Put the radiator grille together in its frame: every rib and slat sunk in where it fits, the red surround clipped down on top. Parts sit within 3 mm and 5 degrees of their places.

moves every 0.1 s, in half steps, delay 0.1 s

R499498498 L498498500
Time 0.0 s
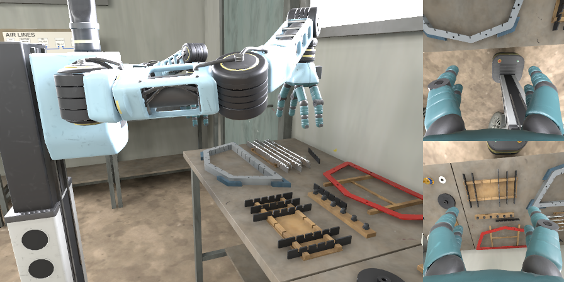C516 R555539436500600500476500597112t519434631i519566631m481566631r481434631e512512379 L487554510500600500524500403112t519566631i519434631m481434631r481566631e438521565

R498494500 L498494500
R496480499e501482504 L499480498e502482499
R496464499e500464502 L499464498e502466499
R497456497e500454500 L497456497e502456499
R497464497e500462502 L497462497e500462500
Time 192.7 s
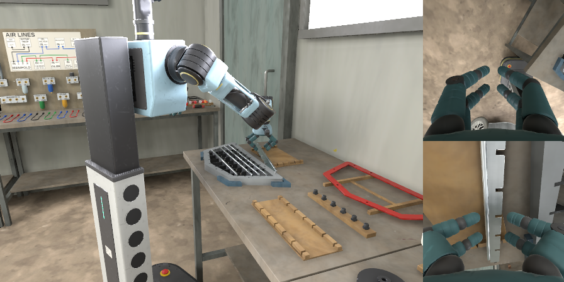C516 R556610578496600504401496491036t519474611i519526611m481526611r481474611e538549501 L453573631500600500570500428012t518514631i519486631m481486631r481514631e377512620

R499514496
hold
R500500498
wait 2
Rt500504498i500496498m500498498r500502498
hold
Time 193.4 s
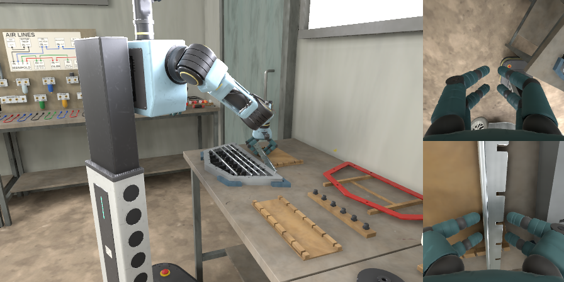C516 R556614577496600504401496491036t519474610i519526611m481526611r481474611e537549502 L453573631500600500570500428012t518514631i519486631m481486631r481514631e377512620

Rt500504499i500496499m500497499r500503499
Rt500505500i500495500m500496500r500504500
Rt500505500i500495500m500495500r500505500
Rt500505500i500495500m500495500r500505500
Rt500499500i500501500m500495500r500505500
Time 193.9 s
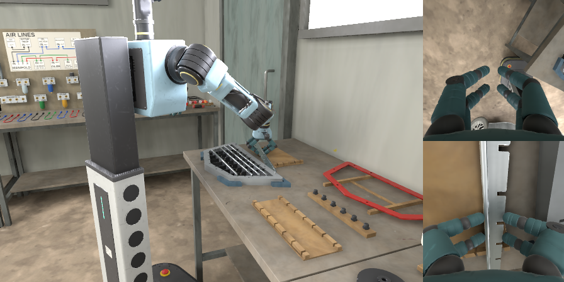C516 R556614577496600504401496491023t519481609i519520609m481521610r481479610e537549502 L453573631500600500570500428012t518514631i519486631m481486631r481514631e377512620

Rt500501499i500497498m500498498r500502498
Rt500504497i500493496m500495496r500505496
Rt500507496i500490494m500492494r500508494
Ri500492496
R499496498t500504498i500494497m500495498r500506497
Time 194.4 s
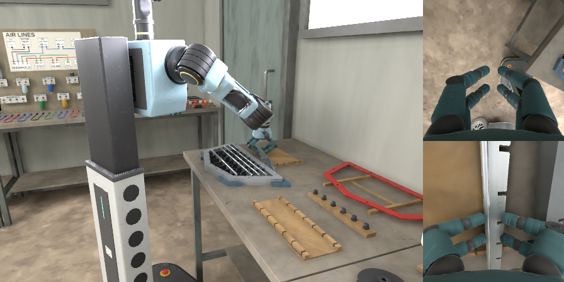C516 R556613577496600504401496491019t519483608i519518608m481518608r481482608e537549502 L453573631500600500570500428012t518514631i519486631m481486631r481514631e377512620

R499488498i500493497
R499478498i500492496m500494497
R500470498i500492495m500493496
R499464498
R499460496
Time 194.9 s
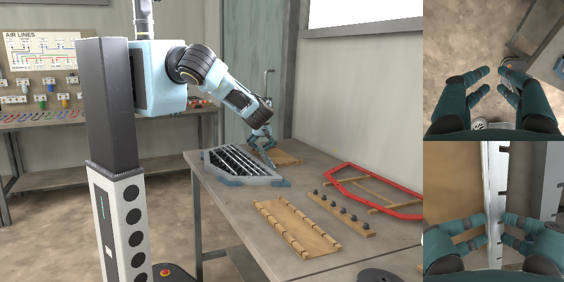C516 R556609577496600505400497491019t519483607i519518609m481518609r481483607e538549501 L453573631500600500570500428012t518514631i519486631m481486631r481514631e377512620

R501460496
R500464498
R500476498
hold
hold
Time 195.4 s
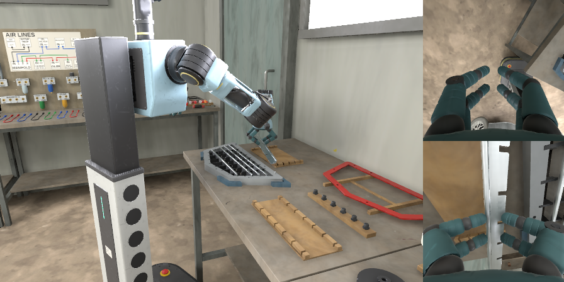C516 R556602577496600505400497491019t519483607i519518609m481518609r481483607e540547500 L453573631500600500570500428012t518514631i519486631m481486631r481514631e377512620

hold
R499480498i500491494m500493495r500504499
R499462498
R499448496500498500500e505492503
R497446495500494500500
R492452492500480500500
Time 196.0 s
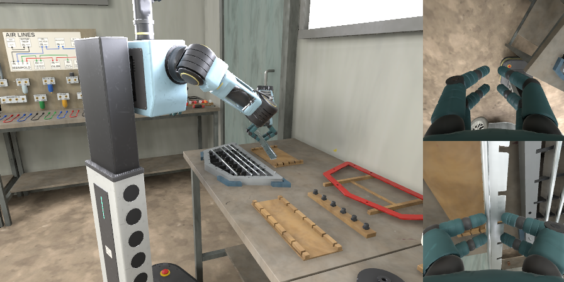C516 R556597577496600505401497490019t519483607i519518609m481518609r481483608e541546500 L453573631500600500570500428012t518514631i519486631m481486631r481514631e377512620

R484460488498464500500
R481470485498452500500
R477478484498446500500
R477484484498442500500
R477488484498442500500
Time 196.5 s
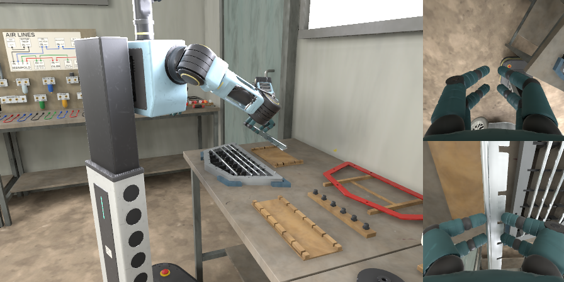C516 R553589576496600503406497467019t519483607i519518609m481518609r481483608e543544498 L453573631500600500570500428012t518514631i519486631m481486631r481514631e377512620

R477488484499442498500t500502500i500491493
R475488484500442498500
R475488484500442500500
R475488484500442500500
R475490484498442500500
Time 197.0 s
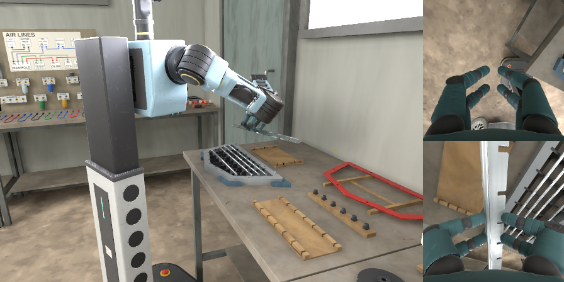C516 R547586572497600501434498425019t519483608i519518609m481518608r481482608e545542496 L453573631500600500570500428012t518514631i519486631m481486631r481514631e377512620

R477490484500442498500
R475488484500442498500
R475488484502442499500
R473488483502442499500
R473488483502442499500e502500490
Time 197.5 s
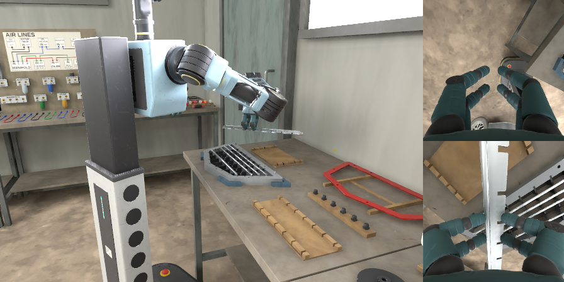C516 R541583569498600500475499403019t519482608i519518609m481518608r481482608e547540493 L453573631500600500570500428012t518514631i519486631m481486631r481514631e377512620

R471488483504442499500
R469490484504442499500
R466490486508442500500
R464488487510444502500
R460488488513446505500
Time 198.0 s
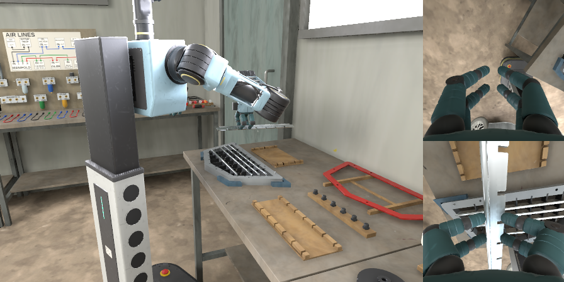C516 R534581566499600503521503402019t519482608i519518609m481518608r481482608e549540490 L453573631500600500570500428012t518514631i519486631m481486631r481514631e377512620

R455488489517450506500
R456492494520462509500
R457494498522474511500 L503498495
R461496501521484515500 L520494484495500495500
R462496503521488515500 L542488471490500491500
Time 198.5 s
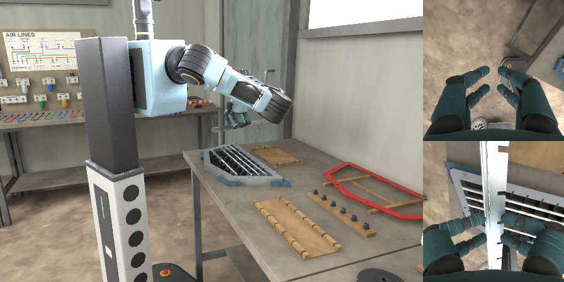C516 R525579565491598515553518417019t519482608i519518609m481518608r481482608e549541484 L453573631500600500570500428012t518514631i519486631m481486631r481514631e377512620

R462498503521490515500 L567480454483500486500
R462498503521490515500 L585476444478498480500
R462496503521490515500 L597472437475498477500
R463496501521490517500 L600472434475498475500
R462496503521490517500 L603472432475498475500
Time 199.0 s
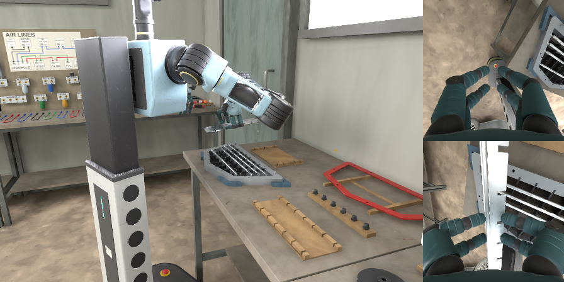C516 R516578566478593529557537427019t519482608i519518609m481518608r481482608e548544479 L468569622511598487569483430012t518514631i519486631m481486631r481514631e386514623

R462498503521490517500 L601472432473498475500
R462498503521490517500 L601472432473498475500
R464498504519492517500 L601474432473498475500e562516507
R466496504517492514500 L600474434475498475500e563512505
R473498502515494514500 L597478437477498476500e562518500
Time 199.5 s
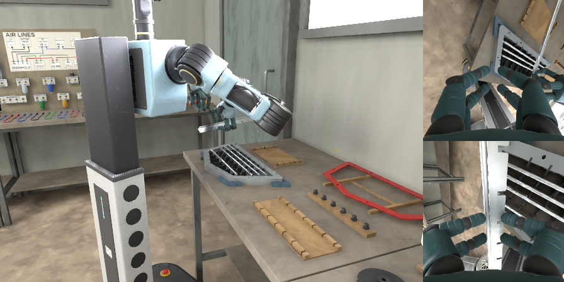C516 R507578568463584540556555438019t519482608i519518609m481518608r481482608e546547473 L492563606529590468564457437012t518514631i519486631m481486631r481514631e400518626

R482498500510496509500t500504498i500491492r500504499 L586488441478498478500e556522497
L573500446482498481500
L554514455
L539526466496498493500
L525532473
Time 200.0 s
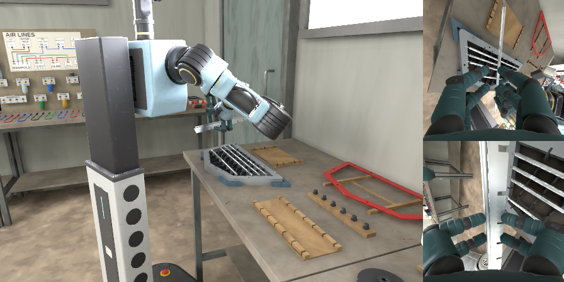C516 R503577569457578545554562444019t519482608i519518608m481518608r481482609e545549471 L511561593541580455558439445012t518514631i519486631m481486631r481514631e413523625

L518532478
L510520486
L504510493500500498500
hold
hold
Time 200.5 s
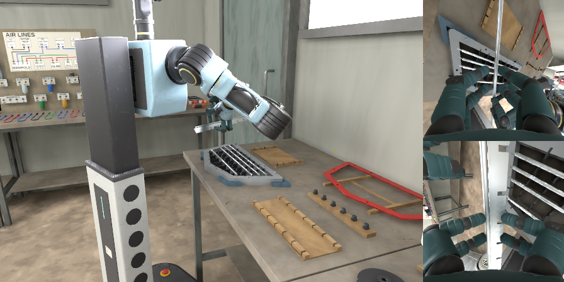C516 R503577569457578545554562444019t519482608i519518608m481518608r481482609e545549471 L516567589542579455557438446012t518514631i519486631m481486631r481514631e416526624

hold
L499498498
hold
R498500500
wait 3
Ri500491493m500494497r500505497 L506506491500504498500
L514514485500506498500
L517520481
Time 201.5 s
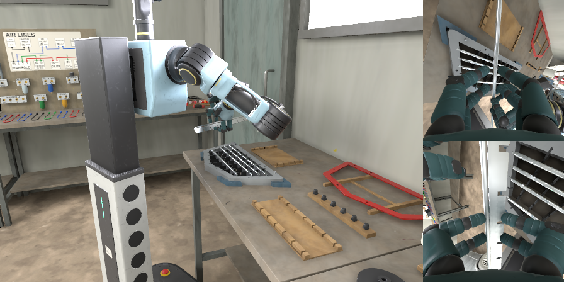C516 R503578569457578545554562444019t519482608i519518608m481518608r481482609e545549471 L516567589543578455557438446012t518514631i519486631m481486631r481514631e417526624

L515522481502502499500
L510520484
L508518485
L504512491
hold
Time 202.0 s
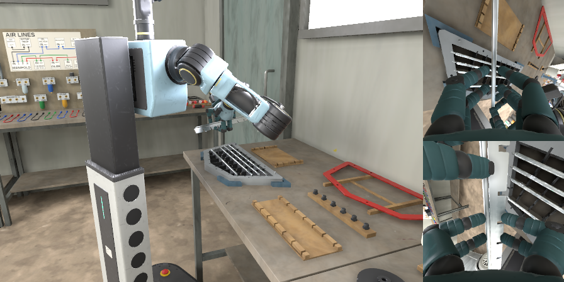C516 R503578569457578545554562444019t519483608i519518608m481518608r481482608e545549471 L520572585542578454554438444012t518514631i519486631m481486631r481514631e421528623

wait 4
L498498500
hold
hold
L498500500t500496500i500505500m500504500r500496500
hold
Lt500496500i500505500m500504500r500496500
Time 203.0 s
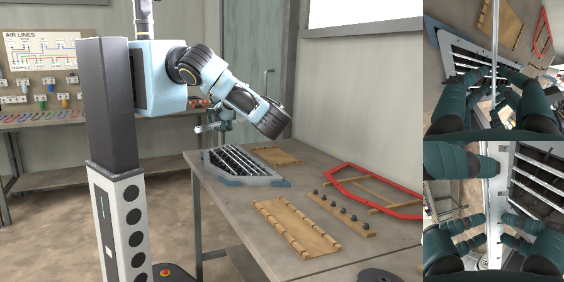C516 R503578569457578545554562444019t519483608i519518608m481518608r481482608e545549471 L520573585542578454554438444011t518514631i519487631m481486631r481514631e421529623

Lt500501500i500505500m500504500r500496500
Li500500499m500504500r500501500
Lt500495498i500507497m500506498r500494497
Lt500486494i500519490m500517491r500481490
Lt500480490i500529483m500528483r500470483
Lt500479489i500530480m500530480r500469481
Li500530480
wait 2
Rt500502499i500495497m500497498r500502499
Rt500499500i500499500m500501500r500501500
Rt500498500i500502500m500502500r500498500
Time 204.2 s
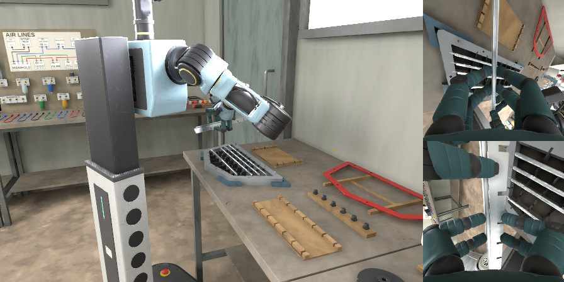C516 R503578569457578545554562444020t519483608i519518608m481518609r481482608e545549471 L520573585542578454555438444001t518510630i519492630m481492630r481510630e421529623

Rt500496500i500504500m500504500r500496500
Rt500492502i500508502m500508502r500491502
hold
Rt500495502r500495502
Ri500502501m500502501
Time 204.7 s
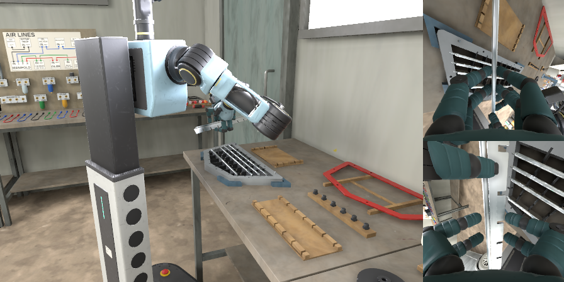C516 R503578569457578545554562444034t519475610i519525610m481525610r481475610e545549471 L520573585542578454554438444001t518510630i519492630m481492630r481509630e421529623

Rt500499501
hold
R501492494
R510476486
R518462476
R525454471
R536460461497510497500
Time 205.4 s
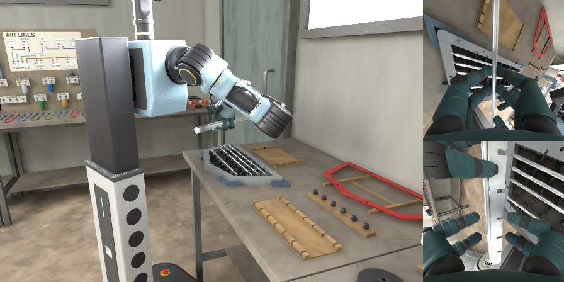C516 R504575567457578545554562444037t519473611i519527611m481527611r481473611e546547469 L520573585542578454554438444001t518510630i519492630m481492630r481509630e421529623

R549468452493526494500
R562482439488546491500
R573496427482562489500
R581506419478574490500
R588510418473578492500
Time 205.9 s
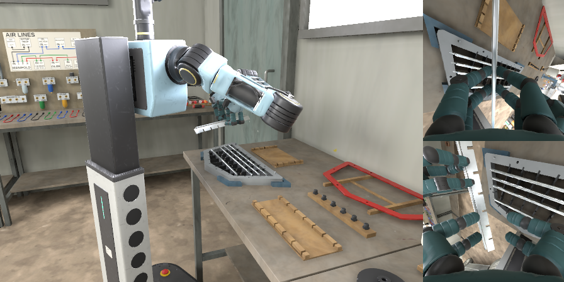C516 R517568555473583549541556428037t519473611i519527611m481527611r481473611e549539456 L520573585542578454554438444001t518510630i519492630m481492630r481509630e421529623

R590510417472580495500
R592512417472582497500
R592512417471582501500 L498500491501510502500
R592512417470582503500 L498504475507528506500
R592512417471582508500 L500508457512546509500
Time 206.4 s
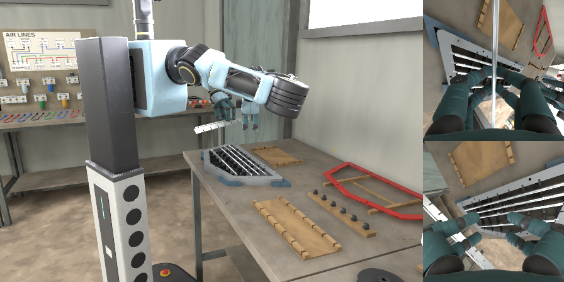C516 R539571536503593537489537408037t519473611i519527611m481527611r481473611e548526440 L520573585541579454554438443001t518510630i519492630m481492630r481509630e421529623

R594512418473582510500 L503512445518560511500
R596512418474582514500 L504514439520568509500
R596512418477584517500 L503514435523570508500
R591512419479580518500 L501514435523570506500t500481490r500471482
R584510424483574519500 L499514434524570504500
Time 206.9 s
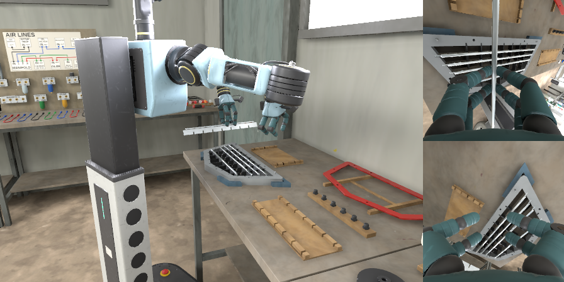C516 R559573519510598515436518425037t519473611i519527611m481527611r481473611e546518435 L520576574517586452529449419001t518510630i519492630m481492630r481509630e438527617

R571508435488564516500 L499514434523570499500
R553506449491550512500 L499514436523570497500
R535504467494532509500 L497514436524570493500
L497514436523570491500
L497516436521570489500
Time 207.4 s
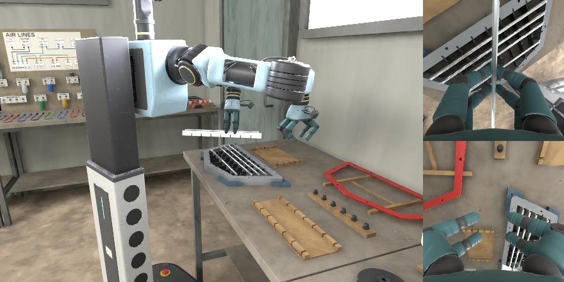C516 R576576504500600501406500467037t519473611i519527611m481527611r481473611e545515433 L520580558491595469474468409001t518510630i519492630m481492630r481509630e455524606

L497516434519570488500
R490502508 L496514433518570486500
R479506520 L496514433516568483500
R465512533 L497516437515568481500
R457516541 L496520439511566480500
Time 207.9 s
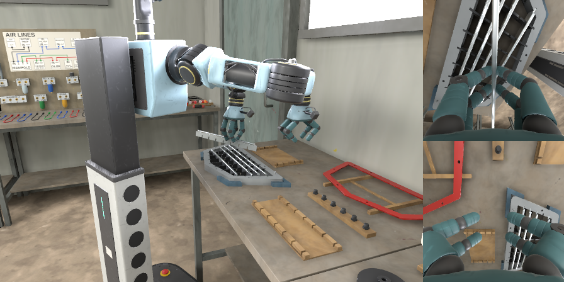C516 R576577505500600500405500469037t519473611i519527611m481527611r481473611e546517434 L520584543489599491426486434001t518510630i519492630m481492630r481509630e465522594

R454518546 L496526450509556481500
R451518548 L495536462505540487500
R455516543 L497542479502524492500
R462514536 L496544491
R474508524 L497532497
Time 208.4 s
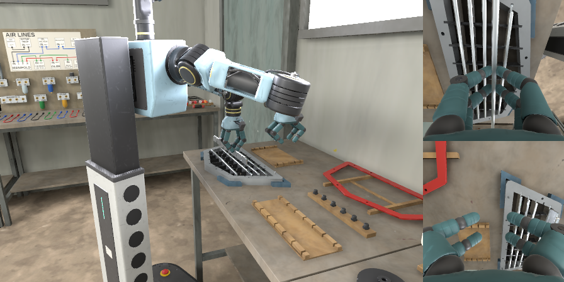C516 R567580513500600500405500469037t519473611i519527611m481527611r481473611e548526440 L520590533499600500406499466001t518510630i519492630m481492630r481509630e469523588

R485504513 L496518499
L496504499500500498500
hold
hold
hold
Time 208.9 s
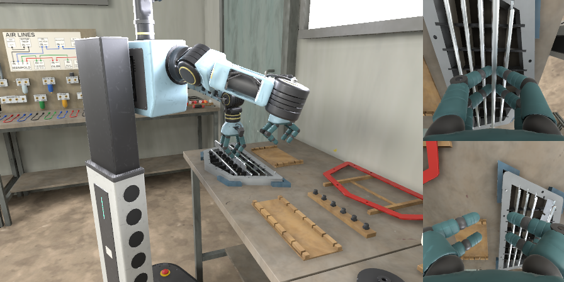C516 R563582518500600500405500469037t519473611i519527611m481527611r481473611e548528443 L520596533500600500405500469001t518510630i519492630m481492630r481509630e468525587

hold
hold
R498498501 L498498501
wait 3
L496512499503500505500
L494524499504500509500
L494526499
L498520500
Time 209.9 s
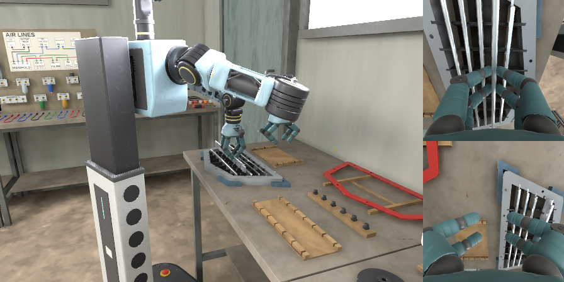C516 R563582518500600500405500469037t519473611i519527611m481527611r481473611e548528443 L520598533497600501405498469001t518510630i519492630m481492630r481509630e469526585

L499512498
L499506496
L497506497498500500500
L496510499496500499500
L498508501496500499500
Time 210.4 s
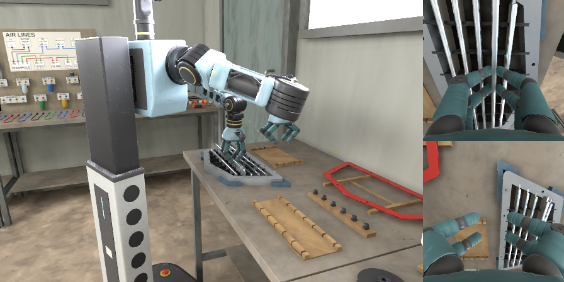C516 R563582518500600500405500469037t519473611i519527611m481527611r481473611e548528443 L520601532496600502405497469001t518510630i519492630m481492630r481509630e469527583

L498504501
hold
hold
L498492501
L498484501
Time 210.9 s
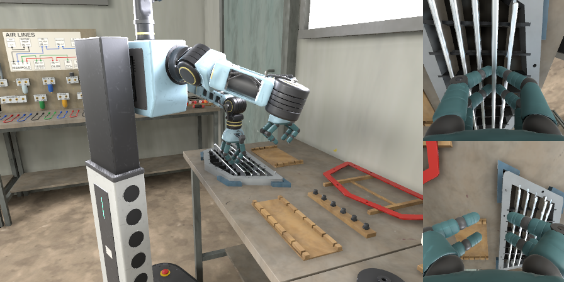C516 R563582518500600500405500469037t519473611i519527611m481527611r481473611e548528443 L520603532496600500405496469001t518510630i519492630m481492630r481510630e469528584

L496478501
L496478501
hold
L498492500
hold
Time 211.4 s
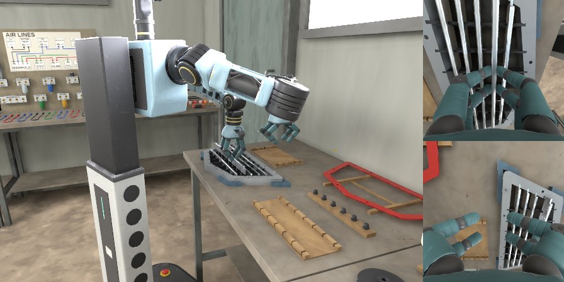C516 R563582518500600500405500469037t519473611i519527611m481527611r481473611e548528443 L520599532496600500405497469001t518510630i519492630m481492630r481510630e469526585

Li500530479m500529480r500472483
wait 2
L498500501502502500500
L498504501504502499500
L498508501
L498510501
